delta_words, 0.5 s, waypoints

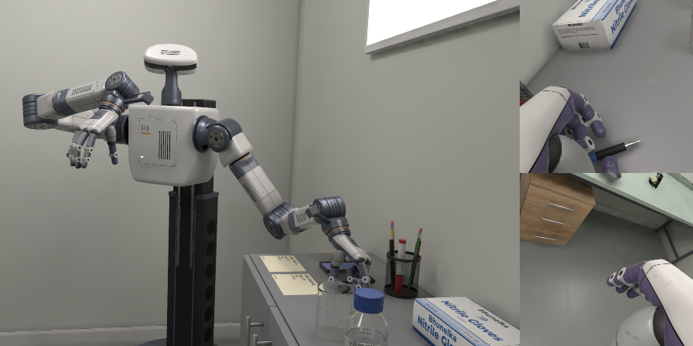R -410 131 1217, 0 100 0, -41 0 -91, 96, tips 15 -12 123, 21 106 124, 4 106 125, -13 107 122, -28 104 102. L 226 409 1108, -19 94 -29, -75 6 66, 11, tips 17 -28 106, 17 -66 108, 7 -43 74, -10 -41 66, -22 -39 60. Camera 419, 0 12 99, 100 -4 0

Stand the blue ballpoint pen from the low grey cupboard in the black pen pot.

R right 0 L right 4 down 17 away 2 tipaway 0 open 1t500500501i500500500m500500500r500500500l500500500
